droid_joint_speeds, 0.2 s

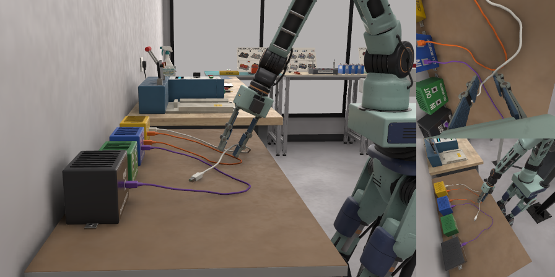R joints 142 -33 138 134 108 21 -20, 491 4 920, 43 1 -90, -89 -20 -42, 40. Torso joints 405. Base. Camera 607 1280 1244, -4 -97 -23, -100 4 0

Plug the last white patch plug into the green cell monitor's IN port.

[-0.47, 0.31, -0.52, 0.11, -0.81, 0.02, 0.55, 0.71, -0.002, 0.000, 0.000, 0.00]
